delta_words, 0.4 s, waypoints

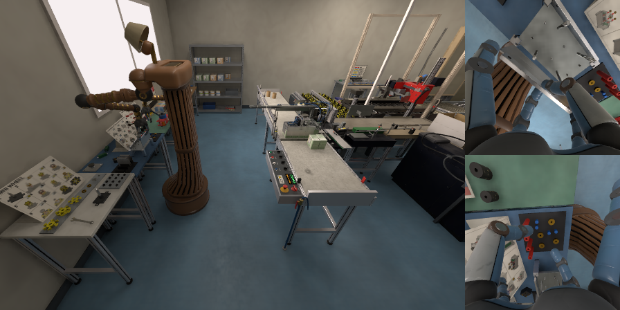R -1042 902 2023, 0 100 0, 67 0 -75, 60, tips 0 -40 178, 146 0 157, 0 40 179, -146 0 157. L -947 889 1647, 0 100 0, -100 0 -3, 2, tips 0 11 178, 116 0 177, 0 -11 178, -116 0 177. Base. Camera 1101, 0 58 82, 100 0 0

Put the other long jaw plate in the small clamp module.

R away 1 tipaway 0 open 1t500500500i500500500m500500499r500500500 L down 16 tipaway 0 close 2t500475482i501500500m500535471 B500500500
